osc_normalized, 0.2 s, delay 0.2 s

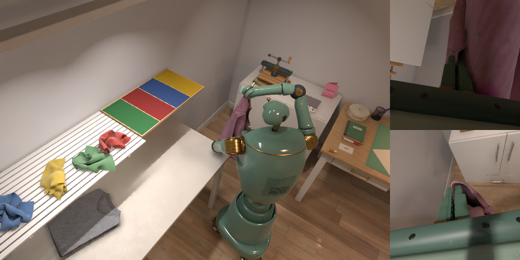R 540 38 1157, 76 -29 -58, -44 -89 -14, 3. L 529 -13 768, 81 7 -58, -8 100 1, 3. Base. Camera -927 742 2302, 69 -17 -70, -16 -98 8

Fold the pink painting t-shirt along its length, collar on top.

[-0.002, -0.001, 0.007, 0.000, 0.000, 0.000, 0.92, 0.013, 0.004, 0.017, -0.001, -0.009, 0.002, 0.91, 0.001, 0.002, 0.000]
